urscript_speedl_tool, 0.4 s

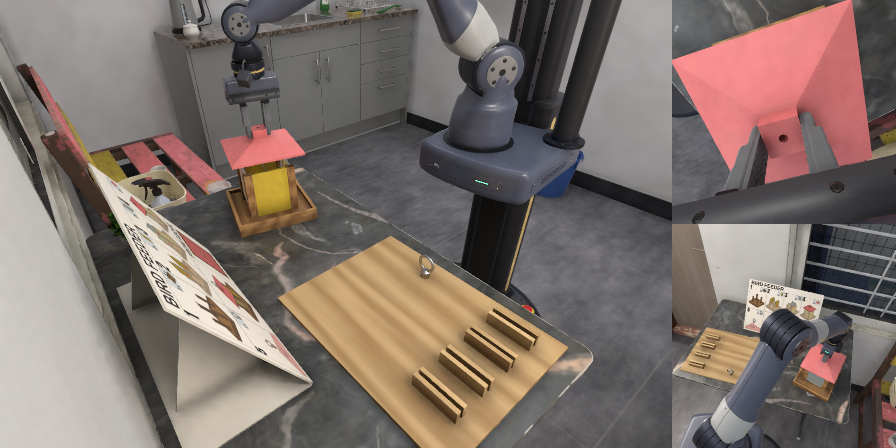R -189 333 867, 0 100 1, -93 0 -38, 31. Base. Camera 545, -2 57 82, 100 4 0

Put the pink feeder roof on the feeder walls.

speedl(in_tool([0.000, 0.000, 0.025, 0.00, 0.00, 0.00]), a=5)
rq_move(255)
set_base([0.000, 0.000, 0.000])
